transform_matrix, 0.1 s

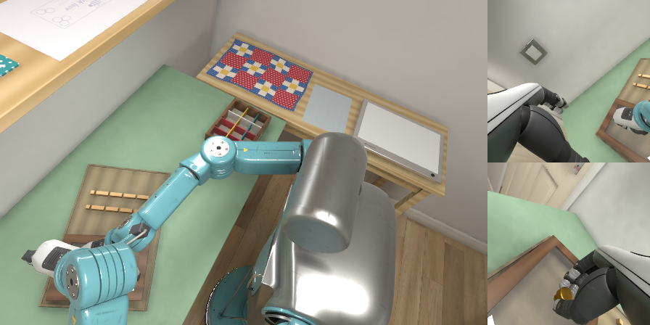R 555 183 879, 0 0 -100, 91 41 0, 16, tips 15 31 124, 22 61 125, 4 62 125. L 505 260 1156, 0 0 -100, -100 0 0, 96, tips 15 12 123, 21 -106 124, 4 -106 125. Base. Camera 273 341 1779, 4 -58 -81, -92 -33 19
right matrix: -0.406 0.914 0.002 0.555 0.914 0.406 0.000 0.183 0.000 0.002 -1.000 0.879; gripper: 0.016; thumb: 0.015 0.031 0.124; index: 0.022 0.061 0.125; middle: 0.004 0.062 0.125
left matrix: 0.000 -1.000 0.000 0.505 -1.000 0.000 0.000 0.260 0.000 0.000 -1.000 1.156; gripper: 0.096; thumb: 0.015 0.012 0.123; index: 0.021 -0.106 0.124; middle: 0.004 -0.106 0.125
base: 0.000 0.000 0.000

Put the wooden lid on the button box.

right matrix: -0.406 0.914 0.002 0.555 0.914 0.406 0.000 0.183 -0.001 0.002 -1.000 0.895; gripper: 0.001; thumb: 0.017 0.048 0.118; index: 0.021 0.050 0.122; middle: 0.004 0.055 0.122
left matrix: 0.000 -1.000 0.000 0.504 -1.000 0.000 0.000 0.260 0.000 0.000 -1.000 1.156
